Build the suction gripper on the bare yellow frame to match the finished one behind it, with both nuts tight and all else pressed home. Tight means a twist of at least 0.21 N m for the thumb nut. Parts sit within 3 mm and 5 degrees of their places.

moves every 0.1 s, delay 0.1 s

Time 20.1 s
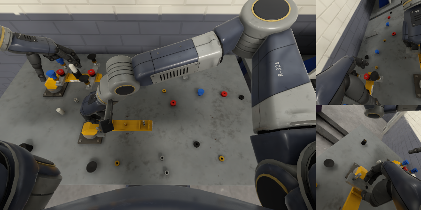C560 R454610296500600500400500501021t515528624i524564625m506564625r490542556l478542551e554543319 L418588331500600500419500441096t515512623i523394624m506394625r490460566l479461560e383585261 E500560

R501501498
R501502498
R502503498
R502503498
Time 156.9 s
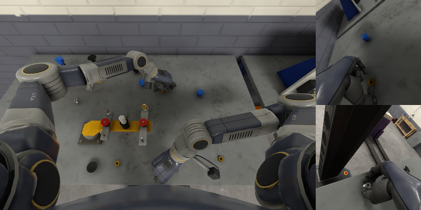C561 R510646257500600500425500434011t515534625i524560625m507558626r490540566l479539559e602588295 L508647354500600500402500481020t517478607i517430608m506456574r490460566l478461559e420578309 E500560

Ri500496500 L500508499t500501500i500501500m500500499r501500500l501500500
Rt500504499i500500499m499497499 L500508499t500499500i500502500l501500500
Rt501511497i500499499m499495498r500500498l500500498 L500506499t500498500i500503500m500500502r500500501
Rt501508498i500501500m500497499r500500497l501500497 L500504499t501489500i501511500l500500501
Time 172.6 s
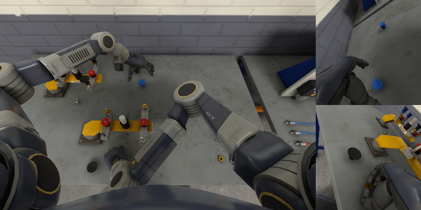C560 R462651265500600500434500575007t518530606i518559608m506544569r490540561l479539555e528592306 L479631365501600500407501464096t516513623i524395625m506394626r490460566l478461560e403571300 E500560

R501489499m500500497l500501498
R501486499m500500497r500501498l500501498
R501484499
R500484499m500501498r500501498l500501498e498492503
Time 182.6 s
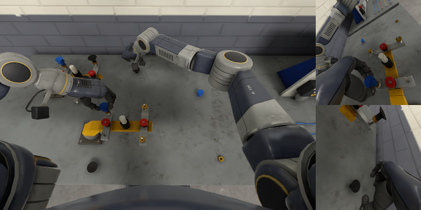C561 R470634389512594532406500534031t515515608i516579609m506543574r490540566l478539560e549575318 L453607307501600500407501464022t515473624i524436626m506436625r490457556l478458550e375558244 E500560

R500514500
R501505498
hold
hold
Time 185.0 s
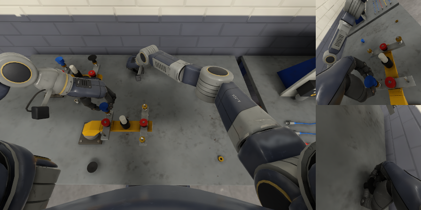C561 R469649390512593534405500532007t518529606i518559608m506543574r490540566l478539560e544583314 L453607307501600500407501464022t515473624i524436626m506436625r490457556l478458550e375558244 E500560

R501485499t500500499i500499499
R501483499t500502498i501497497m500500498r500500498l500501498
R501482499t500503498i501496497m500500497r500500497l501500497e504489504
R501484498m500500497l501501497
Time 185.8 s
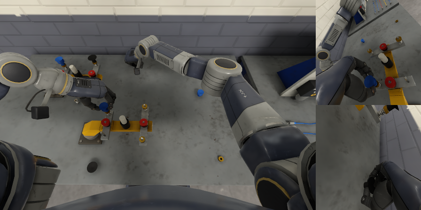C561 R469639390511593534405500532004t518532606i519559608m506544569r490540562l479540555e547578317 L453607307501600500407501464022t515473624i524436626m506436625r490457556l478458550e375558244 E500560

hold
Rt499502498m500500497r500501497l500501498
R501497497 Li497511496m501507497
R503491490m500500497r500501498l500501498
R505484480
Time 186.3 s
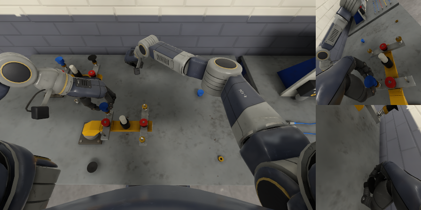C561 R469639390511593534405500532004t518532606i519559608m506544565r490541558l478541552e549577317 L453607307501600500407501464022t515473624i523436626m506436625r490457556l478458550e375558244 E500560

R508481467501500501500m500501498r500501498
R511481457e538490501
R512482453e535489499
R511482452501500500500r499501499e531491497
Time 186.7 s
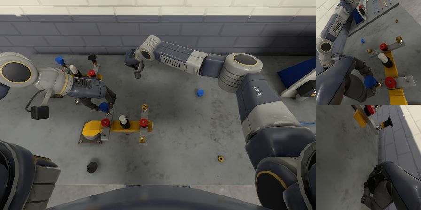C561 R472632378510593535405498532005t518532606i519559608m506544563r490542556l478541551e561574318 L453607307501600500407501464023t515474624i523436625m507436625r490457556l478458550e375558244 E500560

R511482452501500501500e527494496
R511482453e524495495
R511482453500500500500e521495495
R512481453500500500500e518495495
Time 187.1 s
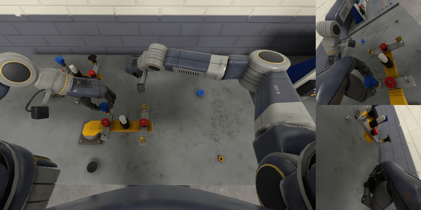C561 R478623355509592537405496532005t518532606i519559608m506545563r490542556l478542551e576571316 L453607307501600500407501464023t515474624i523436625m507436625r490457556l478458550e375558244 E500560

R512481453500500500500e517496495
R512480454501500500500e514495496
R512481453501500500500e510495497
R511482453501500500500e507493499
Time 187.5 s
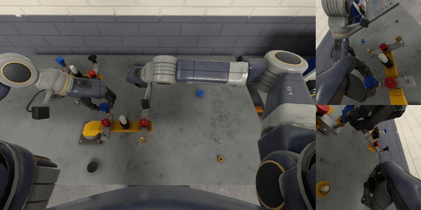C560 R483615335508592539405495532005t518532606i519559608m506545563r490542556l478542551e583569314 L453607307501600500407501464023t515474624i523436625m507436625r490457556l478458550e375558244 E500560

R510483455e504492501
R509485460500500500500
R507494470
R504503481500500500500
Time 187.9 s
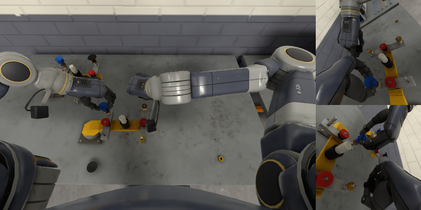C560 R488608318507592540405493532005t518532606i519559608m506545563r490542556l478542551e584567314 L453606307501600500407501464023t515474624i523436625m507436625r490457556l478458550e375558244 E500560

R502505491
hold
hold
hold
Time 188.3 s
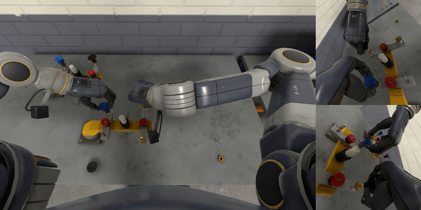C560 R489609314507592540405493532005t518532606i519559608m506545563r490542556l478542551e583568314 L453606307501600500407501464023t515474624i523436625m507436625r490457556l478458550e375557244 E500560

R501502499501500500500
R501505499502499501500
R500504499 Li499510497m499506498
R501503499
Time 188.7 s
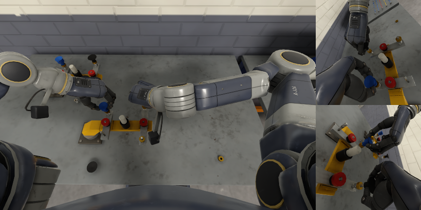C560 R488611315506591541405492531005t518532606i519559608m506545563r490542556l478542551e584569314 L453606307501600500407501464023t515474624i523436625m507436625r490457556l478458550e375558244 E500560

R501502499
hold
R500501499
R501502499
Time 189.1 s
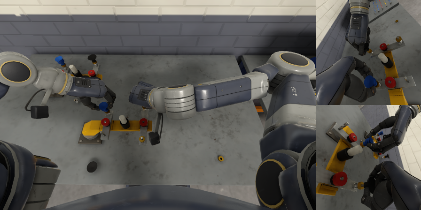C560 R488612315506591541405492531005t518532606i519559608m506545563r490542556l478542551e584570313 L453606307501600500407501464023t515474624i523436625m506436625r490457556l478458550e375557244 E500560

R501502498
R501502498
R501502499
R501502499
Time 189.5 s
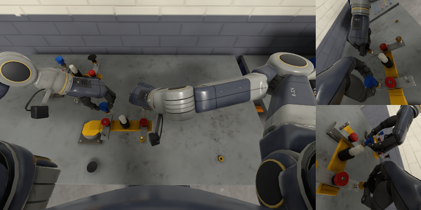C560 R489613315506591541405492531005t518532606i519559608m506545563r490542556l478542551e584570313 L453606307501600500407501464023t515474624i523436625m506436625r490457556l478458550e375557244 E500560

hold
hold
hold
R501502499t499504498i501491495r500501500
R500505499
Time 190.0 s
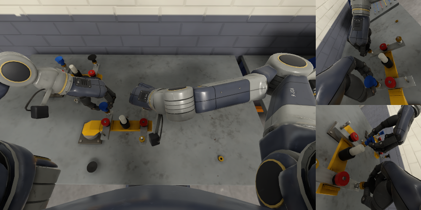C560 R489614315506591541405492531005t518532606i518559608m506545563r490543556l478542551e584571313 L453606307501600500407501464023t515474624i523436625m506436625r490457556l478458550e375557244 E500560

R501505499t500505498i502490495
R501504499i502491495
R501505499
hold
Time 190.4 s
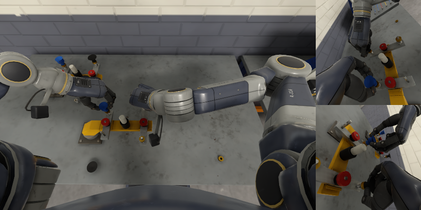C560 R488615315506591541405492531004t517532606i519559608m506545563r490543556l478542551e584572313 L453606307501600500407501464023t515474624i523436625m506436625r490457556l478458550e375558244 E500560

hold
R501504499t501503499i501493497
R501503499t500501499i500497499
R501502499t500499500i500501500
R501501499t500497500i500502500e499497500
R501499499t500496501i500503500e500494501
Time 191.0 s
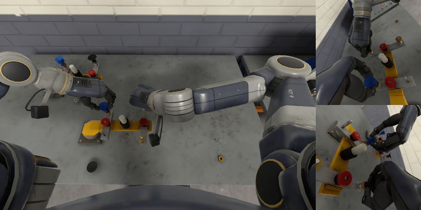C560 R488615315506591541405492531006t517532606i518560608m506545563r490543556l478542551e584572313 L453606307501600500407501464023t515474624i523436625m506436625r490457556l478458550e375558244 E500560

Rt500495501i500504500e499497500
R501497499t499489501i498513500m500499505r500498503l500499501
R501486499500501500500t498486503i497518502m500498507r500499503l501498505
R505474499499501500500t499490502m500498508r500498507l500499504
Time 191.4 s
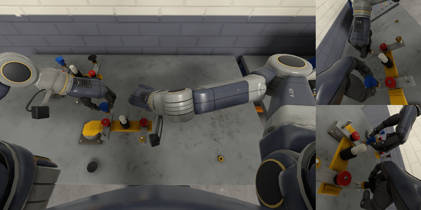C560 R489614315506591541405492531019t516523607i517569608m506544565r490542557l478541552e584571313 L453607307501600500407501464023t515474624i523436625m506436625r490457556l478458550e375558244 E500560

R516468499497502500500t499493502m500500506r500500504l500499503
R530467500495503501500t500497500m500501504r500500503l500500502
R542476499494504502500m500501503r500500502e548489472
R549485499493504502500r500500502l501500502
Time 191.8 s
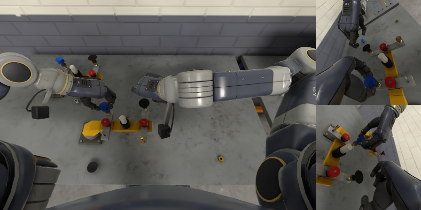C560 R500601315507594535407493536033t515514609i515580610m506543573r490541563l478540557e597564307 L453607307501600500407501464023t515474624i523436625m506436625r490457556l478458550e375558244 E500560

R551490499493504501500r500500502
R551491499493504501500r500500502l500500502 Lt501483495i499510497
R551491499493504502500l500500502
R551491500493504502500r500499501
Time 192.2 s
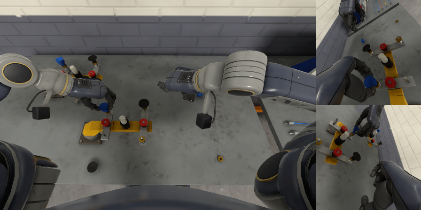C560 R522597315506597524409495542033t516514609i515580610m506543574r490541565l478540559e619568284 L453607307501600500407501464022t515473624i524436625m506435625r490457556l478458550e375558244 E500560

R552491500494505501500r500499501
R552491500493505501500
R551491500493504502500e512509451
R551491500493504502500e507507458
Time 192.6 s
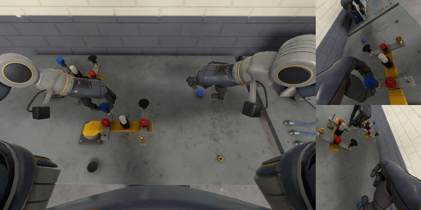C560 R544593315504599515412496548033t516514609i515580610m506543574r490540566l478539560e627572260 L453607307501600500407501464022t514473624i524436625m506435625r490457556l478458550e375558244 E500560

R552491500493504502500e504506463
R552491501493504502500
R551492501494504502500
R546494501494504502500
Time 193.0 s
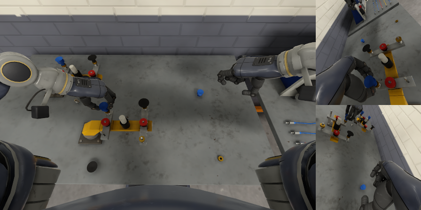C560 R567589316501600505416498554033t516514609i515580610m506543574r490540566l478539560e628575246 L453606307501600500407501464022t514473624i524436625m506435625r490457556l478458550e375558245 E500560

R533501500495503501500e500500489
R519508499497502500500e499501492
R508507499
R502502499
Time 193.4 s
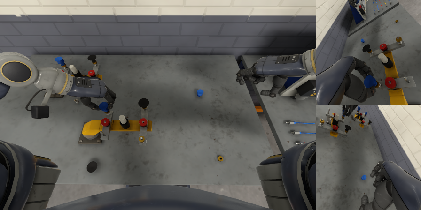C560 R576590316499600500417499556033t516514609i515580610m506543574r490540566l478539560e628576243 L453607307501600500407501464022t514473624i524436625m506435625r490457556l478458550e375558244 E500560

hold
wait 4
R499500499 Lt503483496m500507498
hold
hold
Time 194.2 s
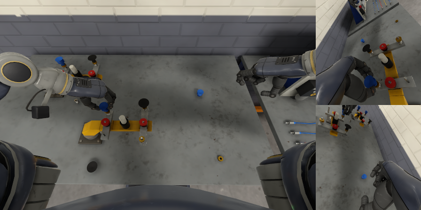C560 R576591316500600500417500556033t516514609i515580610m506543574r490540566l478539560e628576242 L453607307501600500407501464022t515473624i524436625m506435625r490457556l478458550e375558244 E500560

hold
L500502499
R500499499 L500504499t502485496m500506498
L500505499i498509497
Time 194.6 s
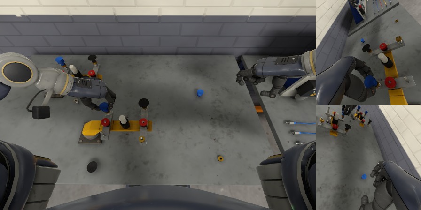C560 R576591316500600500417500556033t516514609i515580610m506543574r490540566l478539560e628576242 L453607307501600500407501464022t515474624i524436625m506436625r490457556l478458550e375558245 E500560

L499505499
L499505499m500505498
L499505499t502486496
L499505499
Lt502489497i499506498m500503499
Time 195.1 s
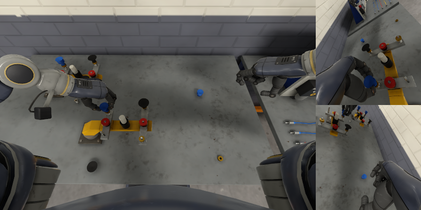C560 R576591316500600500417500556033t516514609i515580610m506543574r490540566l478539560e627576243 L453608308501600500407501464022t515474624i523437625m506436624r490457556l478458550e375559245 E500560

Lt501496500i500502500m500501500
L499502498t500501500i500499500m500499500
L499500498t500502500i500498500m500498500
L499496498t500503500i500497500m500497500
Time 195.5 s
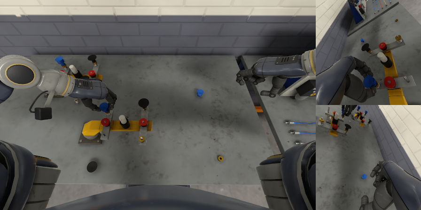C560 R576591316500600500417500556033t516514609i515580610m506543574r490540566l478539560e628576243 L453608307501600500407501464026t515475624i523435625m506435625r490457556l478458550e375559244 E500560

L497485498t500504500i500496500m500496500
L493473499500498500500t500506500i500490500m500490500r500500503l500501504
L479469502500496500500i500491500m500491500r500501503l500501503e501487486
L465471503500496500500i500494500m500494500r500502507l501502506e501492478
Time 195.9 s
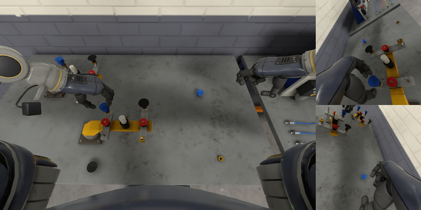C560 R576590316500600500417500556033t516514609i515580610m506543574r490540566l478539560e628576242 L451600307501600500407501462037t515480624i523428625m506427625r490458557l478459552e375557243 E500560

L455477504500495500500m500499500r500501503l501501502e501498473
L450484504500495500500l501502503e502501475
L448487504499495500500r500500502l501501503e502501479
L449487504499495500500e502500485
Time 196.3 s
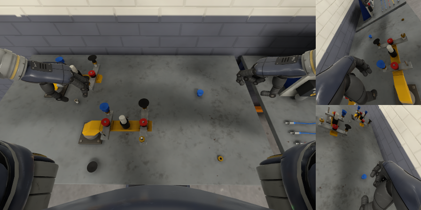C560 R576591316500600500417500556033t516514609i515580610m506543574r490540566l478539560e628576243 L431592309501600500410501456043t515482624i523424625m506424625r490459561l479461556e376555232 E500560

L449487505500495501500e502497490
L449487506500495501500r500500502e501496494
L449487505500495501500l500499501e500497498
L450489504500495501500r500500502e500496501
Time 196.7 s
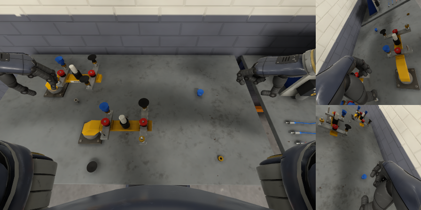C560 R576591316500600500417500556033t516514609i515580610m506543574r490540566l478539560e628577242 L406586311501600500415501448043t515482624i523424625m506424625r490459565l479461559e377555227 E500560

L453499503500495501500e500498501
L460508503500495501500r500501501e499504504
L475514503500496501500e500506502
L489518501e500507499
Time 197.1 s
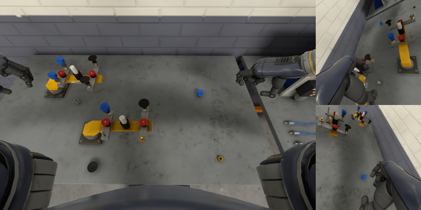C560 R577591316500600500417500556033t516514609i515580610m506543574r490540566l478539560e628576243 L389588313501600500418501442043t515482624i523424625m506424625r490460566l479461560e377556228 E500560

L497511499
hold
hold
hold
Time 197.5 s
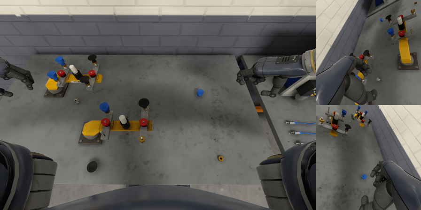C560 R576590316500600500417500556033t516514609i515580610m506543574r490540566l478539560e628576243 L388590313500600500419500442043t515482624i523424625m506424625r490460566l479461560e377557227 E500560

L502489504501505500500
L504479511502511501500
L507484521502515502500
L510496527503516502500e497496538
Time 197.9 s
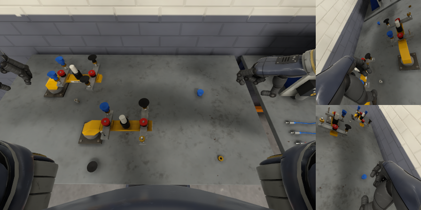C560 R576590316500600500417500556033t516514609i515580610m506543574r490540566l478539560e628576243 L389585318499600502411500454043t515482624i523424625m506424625r490460566l479461560e375554236 E500560

L515508523503516501500e499501530
L518516512503516501500
L520520497504517501500
L521521484504517501500
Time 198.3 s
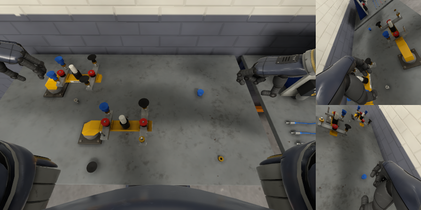C561 R576590316500600500417500556033t516514609i515580610m506543574r490540566l478539560e628576242 L395589325498600507403500474043t515482624i523424625m506424625r490460566l479461560e375555244 E500560

L521521476504517500500
L520520474504517500500e501515486
L519519474503516500500e502514487
L519518474503516500500e502513486
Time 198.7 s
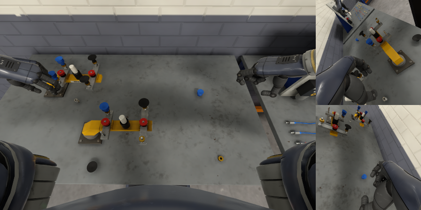C560 R577590316500600500417500556033t516514609i515580610m506543574r490540566l478539560e628576243 L405599316500599513400500500043t515482624i523424625m506424625r490460566l479461560e375563240 E500560

L518518473503517499500e503515487
L517518472503517499500e503514485
L517517472503517499500
L517517471503517499500
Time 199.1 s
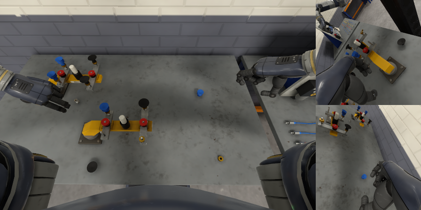C560 R576590316500600500417500556033t516514609i515580610m506543574r490540566l478539560e628576243 L414608303505598518404500528043t515482624i523424625m506424625r490460566l479461560e377571232 E500560

L516516471503517499500
L516517471503517498500
L516517471502517498500e506511486
L515517472502517498500e504501486
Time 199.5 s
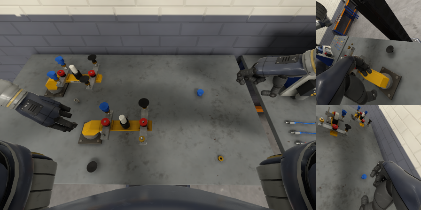C560 R576590316500600500417500556033t516514609i515580610m506543574r490540566l478539560e628576243 L421615291512597520414500551043t515482624i523424625m506424625r490460566l479461560e380578225 E500560

L515517472502517498500e500487485
L516517471503516498500e500481486
L516517471502516498500e499480489
L516517472502517497500e498478494
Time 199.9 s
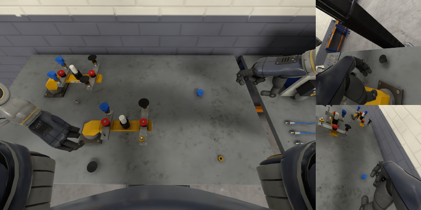C560 R576591316500600500417500556033t516514609i515580610m506543574r490540566l478539560e628576243 L429623279520596520430499571043t515482624i523424625m506424625r490460566l479461560e380571219 E500560

L516517472502517497500e498481496
L516517472502517497500e498484499
L516517472501517497500e497488502
L514517473501516497500e497489505
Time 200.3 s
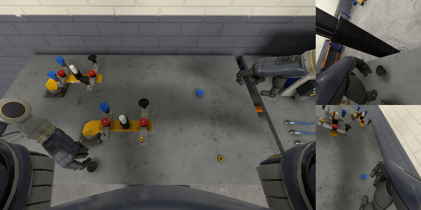C560 R576591316500600500417500556033t516514609i515580610m506543574r490540566l478539560e628576243 L436631268529594517450500587043t515482624i523424625m506424625r490460566l479461560e379564219 E500560

L511518480501513497500e496492509
L506518488501510498500e497500511
L502511494e499503506
hold
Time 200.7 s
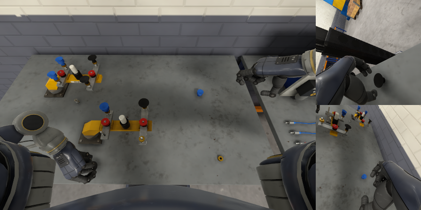C560 R576591316500600500417500556033t516514609i515580610m506543574r490540566l478539560e628576243 L440638262534593513464500593043t515482624i523424625m506424625r490460566l479461560e378563222 E500560

L500500499
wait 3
L499500500
hold
L499500499
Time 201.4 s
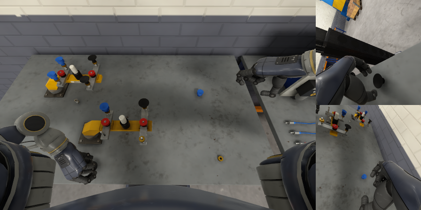C560 R576591316500600500417500556033t516514609i515580610m506543574r490540566l478539560e628576243 L440638262533593513464500593043t515482624i523424625m506424625r490460566l479461560e378563222 E500560

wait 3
Lt500501501i500499501m500501500
Lt500507502i499491502m499510497
Lt500517501i496481501m499525480
Lt500525499i494479499m499530459
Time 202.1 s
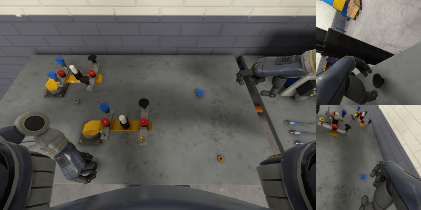C560 R576591316500600500417500556033t516514609i515580610m506543574r490540566l478539560e628576243 L440638262533593513464500593045t515484625i523421626m506427624r490460566l479461560e378563222 E500560

Lt500523497i494482497m500521460
Li495488497m500507473
Lm501501489
Lm501500495
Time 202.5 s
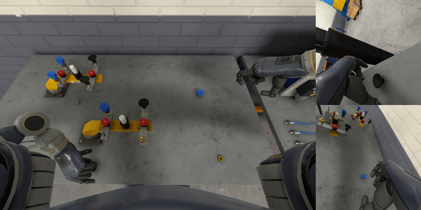C560 R576591316500600500417500556033t516514609i515580610m506543574r490540566l478539560e628576243 L440638262533593513464500593070t515511623i516396624m505457579r490460566l479461560e378563222 E500560

Lm501500497
Lt500489502i500505502
L500502499t500484501i500511502
L500504499t500484498i500511501
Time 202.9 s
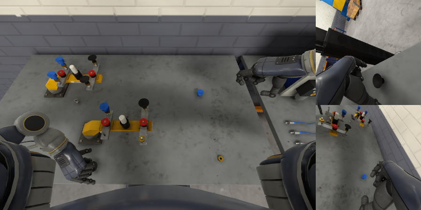C560 R576591316500600500417500556033t516514609i515580610m506543574r490540566l478539560e628576243 L440639262533593513464500593060t515503625i515400625m506457575r490460566l479461560e378564222 E500560

L500505499t500489493i500512496
L501506498t501489486i500510491
L501507498t501491486i501513484
L500508499t500495499i500505498m500500499r500500499
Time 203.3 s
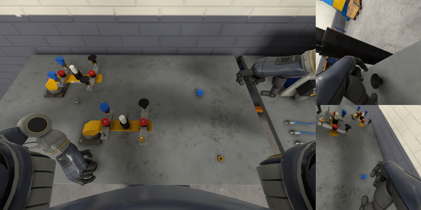C560 R576591316500600500417500556033t516514609i515580610m506543574r490540566l478539560e628576243 L440641261534593513464500593035t516487612i516417616m506457575r490460566l479461560e378565222 E500560

L500509499t499501500i499500499r499500500
L500510499t499500498i499500499
L500511499t500497495i500505495m500500499r500500499l500500499
L500512498t500494496i501507496m500500497r500500497l500500497
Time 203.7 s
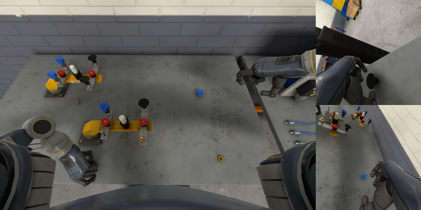C560 R576591316500600500417500556033t516514609i515580610m506543574r490540566l478539560e628576243 L440646261534593513464500593032t515485610i515420613m506457574r490460566l479461559e378568223 E500560

L500512499t500502500i500499499m500500499r500500499l500500499
L500511499t501499497i501501495m500500502r500500501l500500501
L499507499
L499503500i501503497
